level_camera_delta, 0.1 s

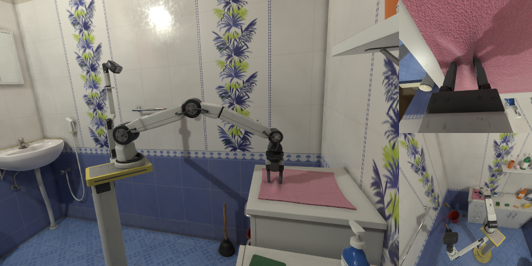R 283 412 854, 0 100 -1, 95 0 -31, 35. Camera 625, -2 22 98, 100 7 0

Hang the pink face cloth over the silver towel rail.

R499501500500500500490
